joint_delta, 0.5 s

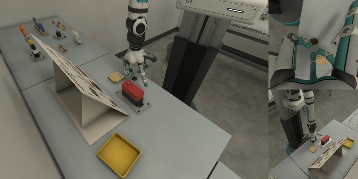R joints 27 51 124 1 5 17, 392 -167 862, 0 0 -100, 71 -71 -1, 25, tips 0 -20 133, 112 -36 130, 12 16 133, -12 16 132, -113 -36 129. Torso joints 853. Base. Camera 862 157 1334, -57 -39 -73, -59 81 3

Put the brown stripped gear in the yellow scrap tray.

R498522488465488556501t500500500i502500499m500501500r500501500l500499500 B500500500
